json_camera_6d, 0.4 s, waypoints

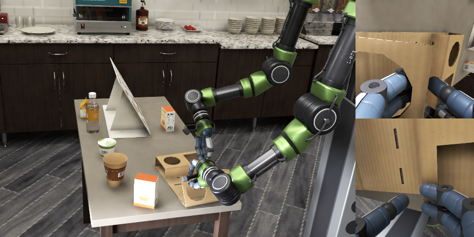R 109 155 1590, 7 100 7, -38 -3 92, 12, tips 0 -15 146, 12 14 146, -12 14 146. L 51 212 1436, -34 30 89, -20 -95 24, 1, tips 0 22 144, 12 6 144, -12 3 143. Base. Camera 811, 6 -92 -38
{"right": {"position": [0.109, 0.155, 1.590], "rotation": [-0.920, 0.090, -0.381, -0.385, -0.035, 0.922], "gripper": 0.012, "thumb": [0.000, -0.015, 0.146], "index": [0.012, 0.014, 0.146], "middle": [-0.012, 0.014, 0.146]}, "left": {"position": [0.051, 0.212, 1.436], "rotation": [-0.917, 0.097, -0.387, -0.204, -0.948, 0.244], "gripper": 0.001, "thumb": [0.000, 0.022, 0.144], "index": [0.012, 0.006, 0.144], "middle": [-0.012, 0.003, 0.143]}, "base": [0.000, 0.000, 0.000]}

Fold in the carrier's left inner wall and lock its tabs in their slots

{"right": {"position": [0.109, 0.166, 1.597], "rotation": [-0.922, 0.094, -0.377, -0.382, -0.038, 0.924], "gripper": 0.048, "thumb": [0.000, -0.016, 0.146], "index": [0.012, 0.048, 0.151], "middle": [-0.012, 0.050, 0.151]}, "left": {"position": [0.050, 0.213, 1.437], "rotation": [-0.917, 0.099, -0.387, -0.206, -0.947, 0.245], "gripper": 0.000, "thumb": [0.000, 0.010, 0.140], "index": [0.012, 0.012, 0.140], "middle": [-0.012, 0.009, 0.141]}, "base": [0.000, 0.000, 0.000]}
